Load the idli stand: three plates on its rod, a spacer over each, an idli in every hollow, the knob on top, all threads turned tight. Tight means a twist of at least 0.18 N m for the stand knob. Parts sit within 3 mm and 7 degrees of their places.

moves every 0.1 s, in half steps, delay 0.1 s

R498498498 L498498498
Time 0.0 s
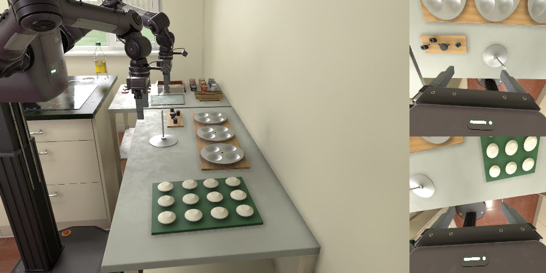C525 R445589493500600500504500400110e399504435 L454595600500600500504500400110e389507633

R498504498 L498504498
R498518500e504520504 L496518498e505520495
R498536500e504538504 L496534500e505538495
R498546498e504546504 L498546500e505546495
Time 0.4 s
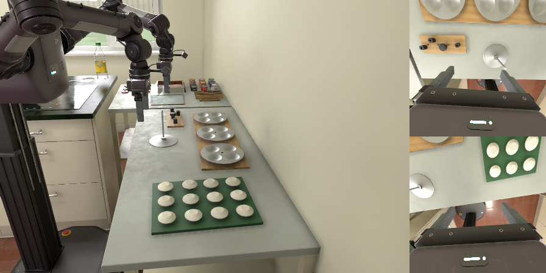C525 R445592493500600500504500400110e400505435 L454598599500600500504500400110e389509633

R498546498e504546504 L500546500e507546495
R496542500e504544504 L498542498e505544495
R496530500e500536504 L496528498e504538496
Re500520504 L496512498e501522494
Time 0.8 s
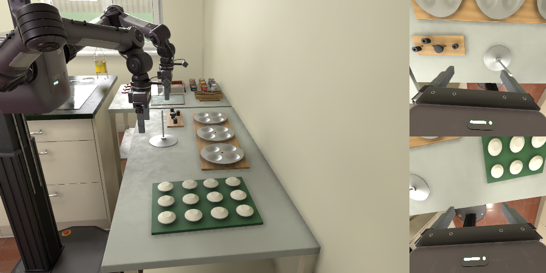C525 R445602493500600500504500400110e400515435 L454608600500600500504500400110e389519633

hold
hold
hold
hold
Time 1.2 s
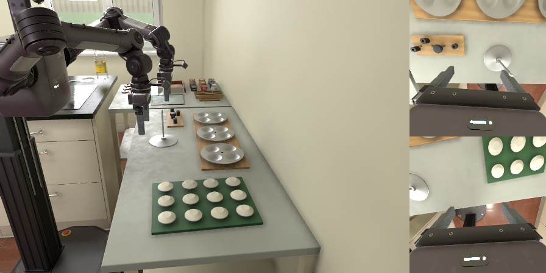C525 R445603493500600500504500400110e399517435 L454608599500600500504500400110e389521633

hold
B505496494
B515490482
B525483470
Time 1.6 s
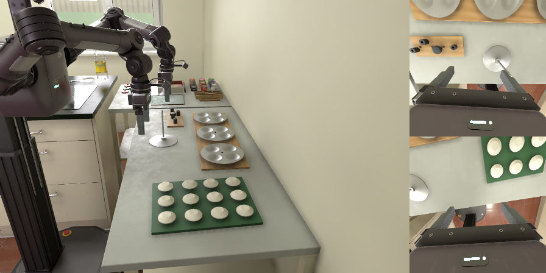C525 R445602491500600500502500400110e400517434 L455608598500600500502500400110e390521632

L507500489 B533477461
B538473455
B540471452
B539472453
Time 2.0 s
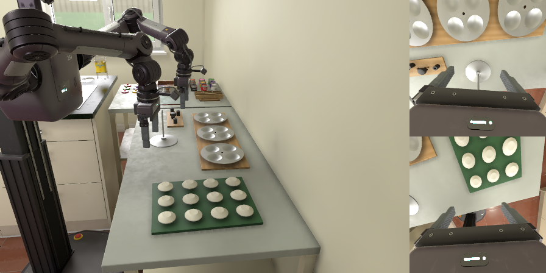C525 R456604465499600500490500401110e402518418 L480609570499600500490500400110e415521614

B535474457
B529479464
B520485474
B511492486
